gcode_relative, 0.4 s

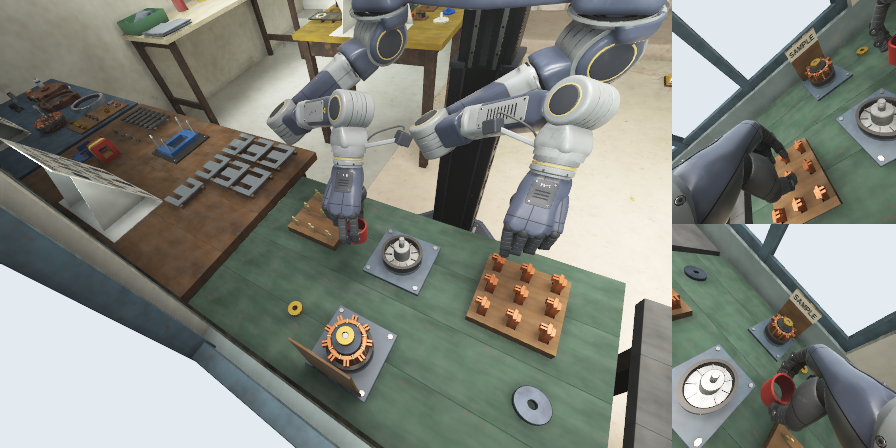R 466 -85 934, -1 0 -100, 97 26 0, 40, tips 15 19 124, 23 74 126, 6 74 125, -10 41 60, -21 41 54. L 394 193 953, 0 0 -100, -100 0 0, 14, tips 15 -27 124, 15 -67 126, 7 -44 74, -10 -40 66, -21 -39 60. Base. Camera 780 165 1441, -46 -45 -77, -53 83 -17

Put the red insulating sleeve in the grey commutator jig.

T1 G91 G1 X-24.0 Y51.2 Z0.3 A0.0 B0.0 C0.0 S25.1
T2 G91 G1 X0.0 Y0.3 Z-0.1 A0.0 B0.0 C0.0 S13.8
